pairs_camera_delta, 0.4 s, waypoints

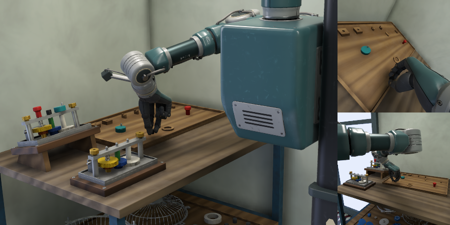R -49 46 1593, 2 96 27, 39 -26 88, 6, tips 16 36 124, 24 57 125, 6 58 125, -10 42 60, -21 41 54. Camera 518, -3 -96 -27

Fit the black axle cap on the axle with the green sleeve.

position x=-8 y=-32 z=-28 rotation rx=-0.4 ry=-9.9 rz=-2.7 grip=-6 thumb thumb_x=+0 thumb_y=+6 thumb_z=-2 index index_x=-1 index_y=-3 index_z=-1 middle middle_x=+0 middle_y=-3 middle_z=-1 ring ring_x=+0 ring_y=+0 ring_z=+0 little little_x=+1 little_y=-1 little_z=+1
